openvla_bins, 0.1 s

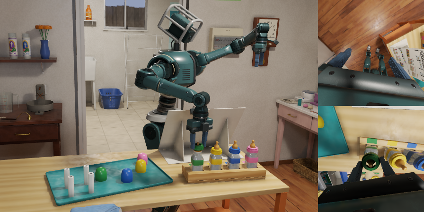R 174 174 1482, -4 97 25, 86 -10 50, 51. L 596 -251 1994, -3 97 25, -48 20 -86, 110. Base. Camera 689, 3 -97 -25

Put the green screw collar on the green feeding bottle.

128 129 128 128 128 128 95 128 128 128 128 128 128 255 128 128 128
